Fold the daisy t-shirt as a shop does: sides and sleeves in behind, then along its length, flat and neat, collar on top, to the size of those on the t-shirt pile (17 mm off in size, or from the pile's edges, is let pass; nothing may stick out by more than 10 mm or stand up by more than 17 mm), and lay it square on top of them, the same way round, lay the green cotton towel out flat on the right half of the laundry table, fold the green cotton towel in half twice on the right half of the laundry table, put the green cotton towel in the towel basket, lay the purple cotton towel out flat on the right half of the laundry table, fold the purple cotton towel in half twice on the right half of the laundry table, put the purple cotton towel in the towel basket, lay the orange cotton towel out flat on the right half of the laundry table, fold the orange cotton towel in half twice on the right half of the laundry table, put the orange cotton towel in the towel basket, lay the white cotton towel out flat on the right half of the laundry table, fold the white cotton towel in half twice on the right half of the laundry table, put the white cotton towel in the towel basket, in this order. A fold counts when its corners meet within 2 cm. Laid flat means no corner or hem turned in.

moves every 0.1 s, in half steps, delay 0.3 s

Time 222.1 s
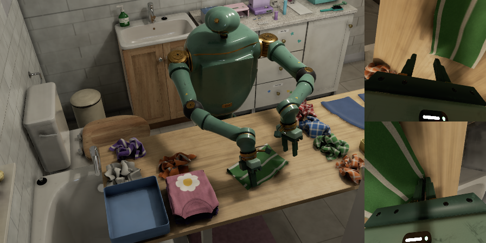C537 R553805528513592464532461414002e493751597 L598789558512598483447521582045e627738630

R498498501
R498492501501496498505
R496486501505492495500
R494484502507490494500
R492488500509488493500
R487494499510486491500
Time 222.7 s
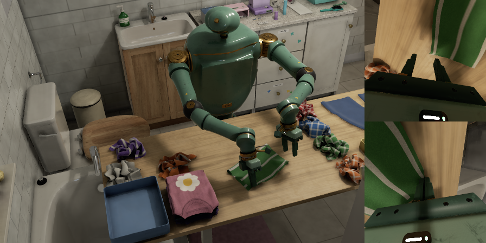C537 R553805528515592465534462414002e492751597 L598790558512598483447521582045e627738630

R486498502509486489500
R486498502507486490500
R485498500508488492500
R485500498508488492500
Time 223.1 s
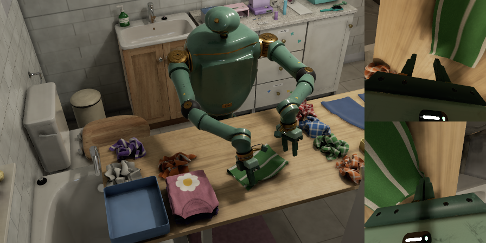C537 R552803528522593472539465415002e490750597 L598789558512598483447521582045e627738630

R485500498506488492500
R485500498504490493500
R487498499504492493500
hold
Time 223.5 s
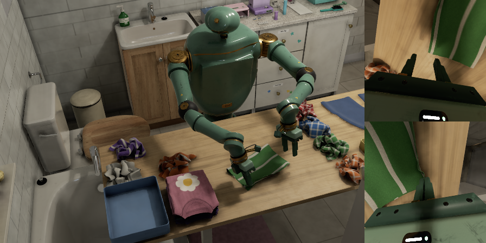C537 R549803527531593480544467417002e487751596 L598789558512598483447521582045e627738630

R498498501502498499500
hold
R500498500
hold
